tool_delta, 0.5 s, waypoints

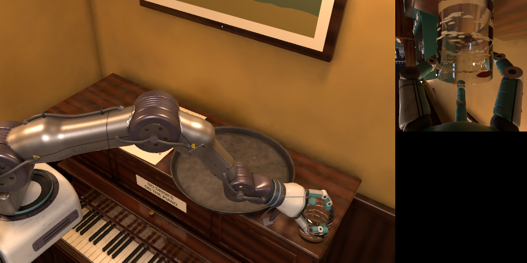R 293 683 569, 90 44 4, 18 -44 88, 57, tips 0 -43 123, 44 26 123, -10 6 118. Camera 1892, 0 63 78, 100 -1 0

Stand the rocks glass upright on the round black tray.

R499501499500500500487t500513499i483486499m496502502
